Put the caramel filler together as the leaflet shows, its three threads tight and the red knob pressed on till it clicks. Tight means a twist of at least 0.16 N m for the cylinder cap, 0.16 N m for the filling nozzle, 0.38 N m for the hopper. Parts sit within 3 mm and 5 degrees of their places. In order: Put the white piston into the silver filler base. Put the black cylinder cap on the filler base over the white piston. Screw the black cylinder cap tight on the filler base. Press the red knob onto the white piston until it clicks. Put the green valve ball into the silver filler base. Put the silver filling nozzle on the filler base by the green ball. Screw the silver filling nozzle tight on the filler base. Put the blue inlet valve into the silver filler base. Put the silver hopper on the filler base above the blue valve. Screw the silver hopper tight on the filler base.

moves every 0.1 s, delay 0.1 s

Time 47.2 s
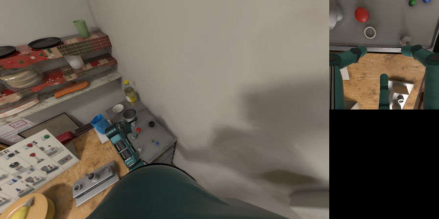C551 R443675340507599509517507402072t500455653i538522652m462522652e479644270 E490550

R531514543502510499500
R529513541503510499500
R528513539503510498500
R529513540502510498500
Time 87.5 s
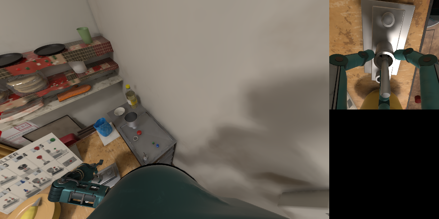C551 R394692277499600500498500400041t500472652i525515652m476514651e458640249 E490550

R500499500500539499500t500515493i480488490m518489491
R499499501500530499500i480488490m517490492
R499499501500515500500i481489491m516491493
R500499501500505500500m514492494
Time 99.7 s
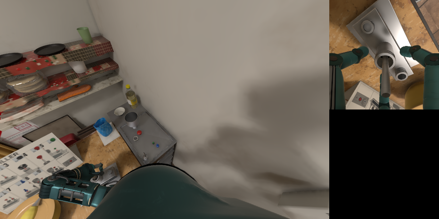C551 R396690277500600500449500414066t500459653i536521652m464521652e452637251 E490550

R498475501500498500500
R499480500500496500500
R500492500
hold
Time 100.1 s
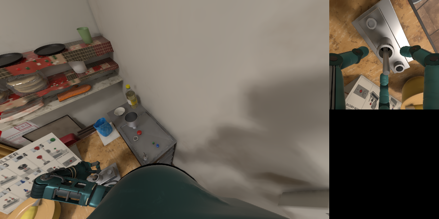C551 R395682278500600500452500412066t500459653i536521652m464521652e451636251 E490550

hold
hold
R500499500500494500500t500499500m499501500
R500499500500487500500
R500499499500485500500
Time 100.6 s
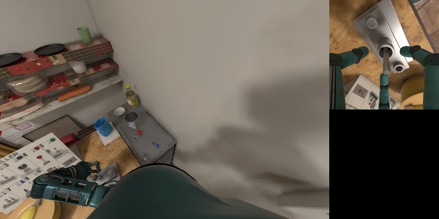C551 R395682278500600500461500408067t500458653i536521652m464521652e453637251 E490550

R500499499500485500500
R499499499500484500500
R499499499500484500500
R499498499500485501500
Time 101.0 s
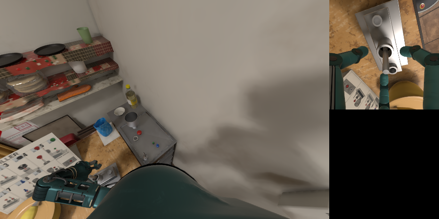C551 R395682277500600500481500402067t500458653i536521652m463521652e455639250 E490550

R500497500500485501500
R501497500500485500500
R501497500500485500500
R501497500500485500500
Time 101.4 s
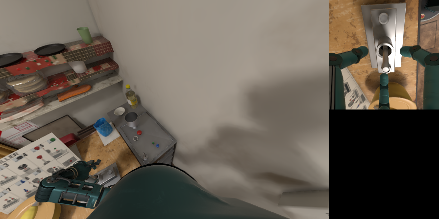C551 R395681277500600500504500400067t500458653i536521652m463521652e459641249 E490550

R500497500500485500500
R500497500500486500500
R501496500500486500500
R501495501500486500500
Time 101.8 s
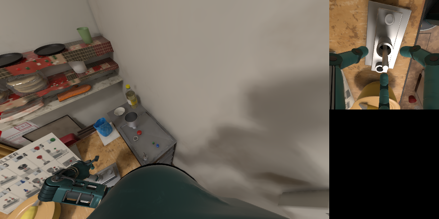C551 R395679277500600500526500403067t500458653i536521652m463521652e462642249 E490550

R500496501500487500500
R500497500500487501500
R500494500500487501500
R500483500500492500500
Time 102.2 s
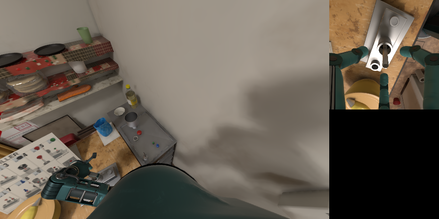C551 R395677277499600500547501412067t500458653i536521652m463521652e464643250 E490550

R500472500
R500469500
R501474500
R500484500
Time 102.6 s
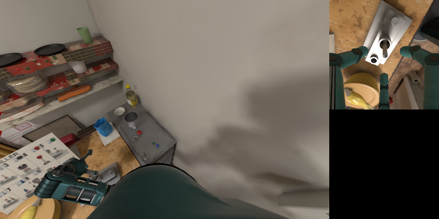C551 R395665277499600500550501413067t500458653i536521652m463521652e460641251 E490550

hold
hold
hold
E506501
E524504
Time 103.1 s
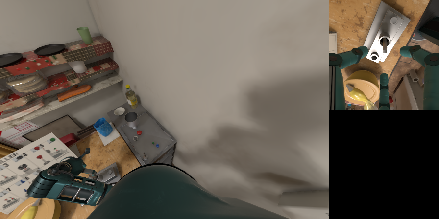C551 R395664277499600500549500413067t500458653i536521652m463521652e459641251 E490550

E551508
E582512
E611516
E635520
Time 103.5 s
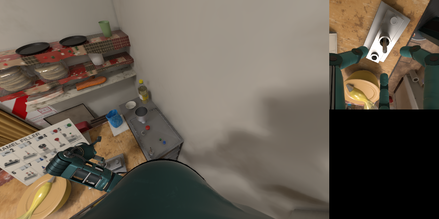C553 R409663301500600500527500404067t500458653i536521652m463521652e465640260 E503552

E651523
E659524
E659524
E651523
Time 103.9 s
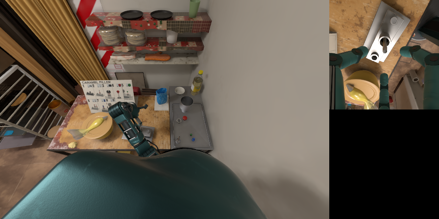C558 R469661343500600501463500407067t500458653i536521652m463521652e489638276 E541558

E634520
E610517
E579512
E547507
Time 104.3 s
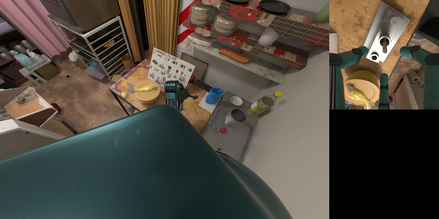C563 R533660343500600501419500441067t500458653i536521652m463521652e514637276 E573563

hold
hold
hold
hold
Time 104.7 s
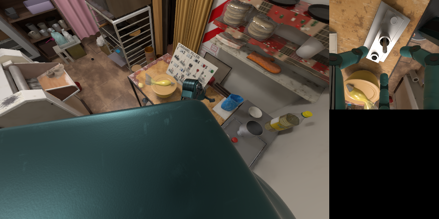C564 R546660338500600501413500451067t500458653i536521652m463521652e519637274 E580564

hold
hold
R509498488500504500500
R519497475500508500500
R525496464500512501500
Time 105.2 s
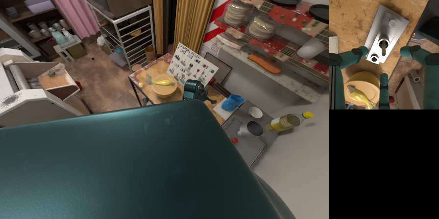C564 R550659333500600501410501456067t500458653i536521652m463521652e521638271 E580564

R528495458500514501500t500503500i498499500m502499500
R530495456499515500500t500509500i493496500m507496500
R531496458499515500500t500512500i490494500m510494500
R532497460499515500500t500512500i490494500m510494500
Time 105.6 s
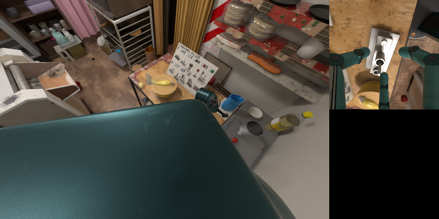C564 R562657315499600501403500477054t500466653i531518652m469518652e524640264 E580564

R534497460499515499500t500513500i490494500m510494500
R534497460499515499500t500506500i490494500m510494500
R532497460499515500500t500506500i496498500m504498500
R532497459499515500500i496498500m504497500
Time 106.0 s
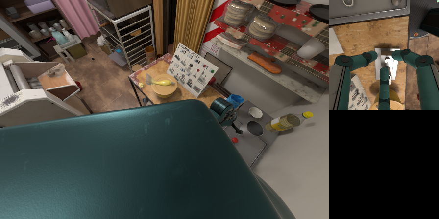C564 R577656297499600501400499500030t500477653i520512652m480512653e529641258 E580564

R532497458499515499500t500504499i497498499m503498499
R531496457500514499500t500509496i489494495m511493495
R529496458500514500500t500502499i498499499m502499499
R531496458499515500500t500505498i494496497m507496497
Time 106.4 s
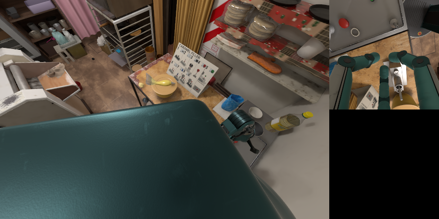C564 R592654276499600501403499525016t500484651i514508650m486508650e534641253 E580564

R533496459499515499500t500495502i504502503m496502503
R534496459499515499500t500496502
R533496461499514500500
R526496468499511500500
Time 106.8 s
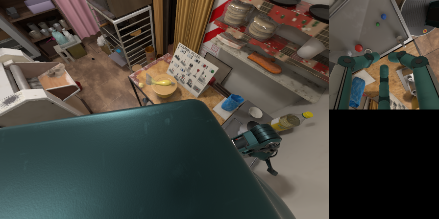C564 R605652260499600501410499543022t500480652i516510652m483510652e544638249 E580564

R519497477499508499500
R510499488499505499500
hold
hold
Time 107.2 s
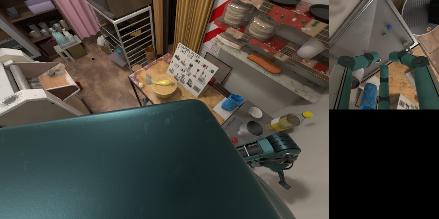C564 R610652254500600500414500551023t500480653i517510652m483510653e547637248 E580564

hold
hold
R500500500
E493499
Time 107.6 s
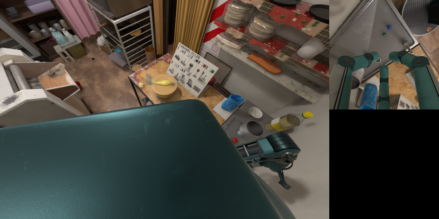C564 R610652254500600500414500551023t500480653i517510652m483510653e547637248 E580564

E474495
E445489
E413483
E385477
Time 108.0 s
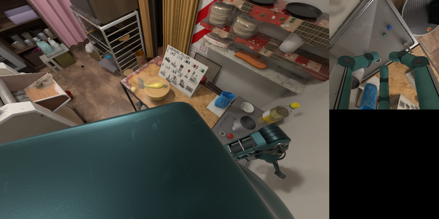C562 R604652275500600500406500533023t500480653i517510652m483510653e544638256 E569562

E363472
E350470
E345469
E351470
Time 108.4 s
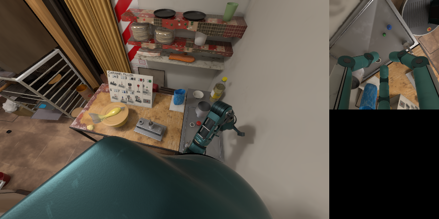C555 R561655326500600500404500472023t500480653i517510652m483510653e522640276 E533555

E367473
E392478
E424485
hold
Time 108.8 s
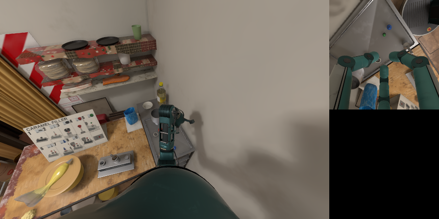C549 R507656343500600500430500428023t500480653i517510652m483510653e498642280 E504549

hold
hold
hold
hold
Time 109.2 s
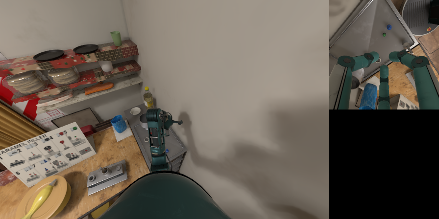C548 R499657343500600500435500424023t500480653i517510652m483510653e494642280 E500548

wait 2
B500500501
B500500505
B500500511
B500500517
B500500524
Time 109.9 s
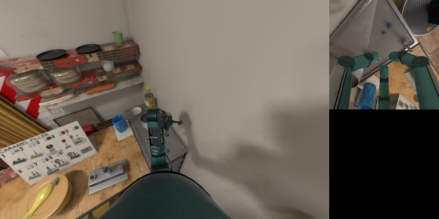C548 R499657343500600500435500424023t500480653i517510652m483510653e494642280 E500548

R499500500 B500500530
B500500536
B500500542
B500500547
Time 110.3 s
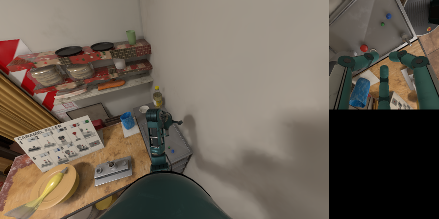C548 R499657343500600500435500424023t500480653i517510652m483510653e494642280 E500548

B500500552
R499500500 B500500557
B500500562
B500500567
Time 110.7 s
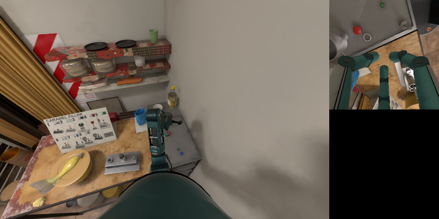C548 R499657343500600500435500424023t500480653i517510652m483510653e494642280 E500548

B500500570
B500500574
B500500577
B500500579
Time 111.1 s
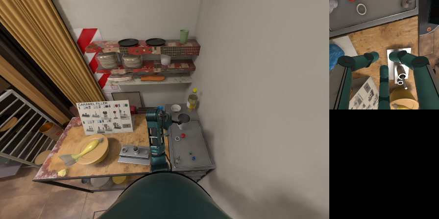C548 R499657343500600500435500424023t500480653i517510652m483510653e494642280 E500548

B500500581
B500500582
B500500584
B500500584
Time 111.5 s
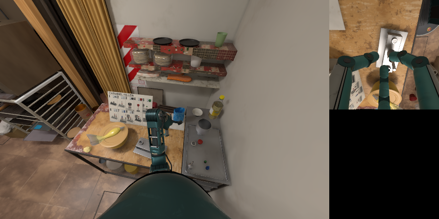C548 R499657343500600500435500424023t500480653i517510652m483510653e496642280 E500548

B500500585
B500500584
B500500583
B500500582
